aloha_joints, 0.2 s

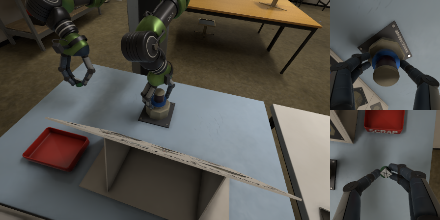R joints 27 -12 108 44 -86 69, 451 -311 942, 38 -9 -92, -24 -97 0, 17, tips 0 -18 145, 12 16 146, -12 16 146. L joints -34 35 41 -19 -111 -29, 523 -35 894, 1 0 -100, -47 88 0, 64, tips 0 41 145, 12 -40 146, -12 -40 146. Torso joints 782. Base. Camera 937 -124 1316, -64 18 -75, 18 98 9
[-0.594, 0.609, 0.716, -0.339, -1.932, -0.507, 0.51, 0.000, 0.041, 0.145, 0.012, -0.040, 0.146, -0.012, -0.040, 0.146, 0.474, -0.215, 1.892, 0.770, -1.507, 1.206, 0.13, 0.000, -0.018, 0.145, 0.012, 0.016, 0.146, -0.012, 0.016, 0.146, 0.782, 0.000, 0.000, 0.000]

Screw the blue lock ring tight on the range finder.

[-0.521, 0.662, 0.626, 0.018, -1.978, 0.030, 0.51, 0.000, 0.041, 0.145, 0.012, -0.040, 0.146, -0.012, -0.040, 0.147, 0.473, -0.215, 1.893, 0.770, -1.507, 1.206, 0.02, 0.000, -0.007, 0.141, 0.012, 0.007, 0.143, -0.012, 0.007, 0.143, 0.782, 0.000, 0.000, 0.000]
